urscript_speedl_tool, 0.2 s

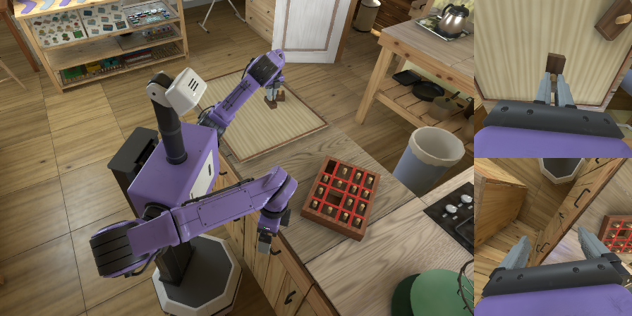R 83 730 374, 0 100 0, 30 0 96, 94. L 170 914 1214, 0 100 1, 92 0 39, 14. Base. Camera 1067, 0 75 66, 100 0 0

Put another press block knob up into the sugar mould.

speedl(in_tool([0.000, 0.000, 0.000, 0.00, 0.00, 0.00]), a=5) # right
rq_move(0) # right
speedl(in_tool([-0.223, 0.040, -0.004, -0.03, -0.02, 0.45]), a=5) # left
rq_move(231) # left
set_base([0.000, 0.000, 0.00])
